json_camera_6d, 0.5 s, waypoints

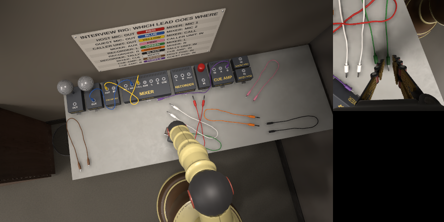R 34 135 1250, -4 20 98, -30 93 -20, 26. Base. Camera 1294, -1 -21 -98
{"arm": {"position": [0.034, 0.135, 1.250], "rotation": [0.953, 0.301, -0.020, -0.299, 0.933, -0.200], "gripper": 0.026}, "base": [0.000, 0.000, 0.000]}

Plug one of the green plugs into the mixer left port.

{"arm": {"position": [0.039, 0.142, 1.273], "rotation": [0.953, 0.301, -0.022, -0.299, 0.934, -0.196], "gripper": 0.026}, "base": [0.000, 0.000, 0.001]}
